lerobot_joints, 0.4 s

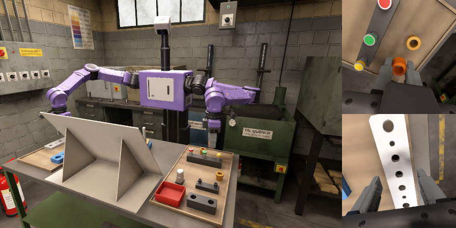R joints 116 48 46 80 88 84 -7, 573 -358 54, -1 0 -100, 6 -100 0, 66. L joints 144 99 39 122 -55 -119 -1, 384 415 79, 0 1 -100, -93 -38 0, 26. Torso joints 780. Base. Camera 1122 577 453, -85 -43 -30, -45 89 -1
{"right_j1.pos": 115.6, "right_j2.pos": 48.4, "right_j3.pos": 46.5, "right_j4.pos": 79.8, "right_j5.pos": 87.7, "right_j6.pos": 84.4, "right_j7.pos": -6.9, "right_grip.pos": 70, "left_j1.pos": 144.1, "left_j2.pos": 98.8, "left_j3.pos": 38.8, "left_j4.pos": 122.2, "left_j5.pos": -55.1, "left_j6.pos": -118.5, "left_j7.pos": -1.3, "left_grip.pos": 28, "t1.pos": 779.8, "forward.pos": 0.0, "left.pos": 0.0, "turn_left.pos": 0.0}

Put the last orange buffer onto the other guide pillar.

{"right_j1.pos": 115.6, "right_j2.pos": 48.4, "right_j3.pos": 46.5, "right_j4.pos": 79.7, "right_j5.pos": 87.8, "right_j6.pos": 84.4, "right_j7.pos": -7.0, "right_grip.pos": 70, "left_j1.pos": 143.8, "left_j2.pos": 75.2, "left_j3.pos": 40.0, "left_j4.pos": 124.1, "left_j5.pos": -46.1, "left_j6.pos": -103.5, "left_j7.pos": 7.4, "left_grip.pos": 0, "t1.pos": 779.7, "forward.pos": 0.0, "left.pos": 0.0, "turn_left.pos": 0.0}
